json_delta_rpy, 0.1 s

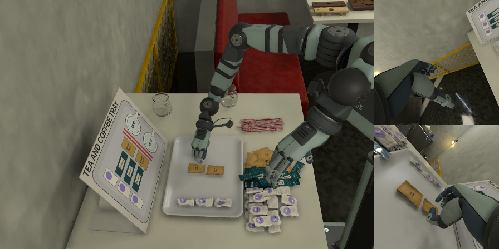R 467 -349 32, 21 21 -96, 68 68 29, 9, tips 14 24 90, 15 55 92, 5 36 62, -8 34 55. L 471 115 457, 0 0 -100, -100 0 0, 81, tips 13 10 103, 18 -89 104, 3 -89 105, -11 -90 102. Base. Camera 842 529 1065, -27 -70 -66, -91 42 -7

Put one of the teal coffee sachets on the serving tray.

{"right": {"position": {"x": -10.6, "y": 10.5, "z": 6.3}, "rotation": {"roll": -1.4, "pitch": 1.0, "yaw": 1.4}, "grip": 0.26, "thumb": {"thumb_x": -0.1, "thumb_y": -2.0, "thumb_z": 1.0}, "index": {"index_x": -0.1, "index_y": 1.9, "index_z": -1.0}}}
